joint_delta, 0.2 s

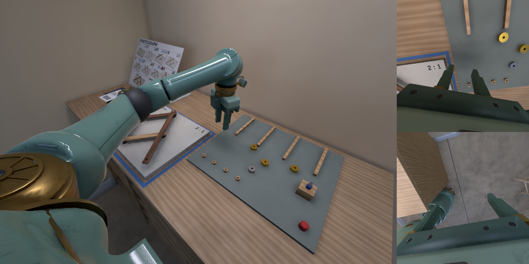R joints 169 83 -133 107 164 -147 83, 381 -469 1098, 0 0 -100, 0 -100 0, 110. L joints 84 45 -59 80 124 -134 57, 577 333 950, 0 0 -100, -36 -93 0, 42. Torso joints 263. Base. Camera 160 59 1309, 56 53 -63, 69 -73 0

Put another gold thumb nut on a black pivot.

L530445462463489521608500 B500500500
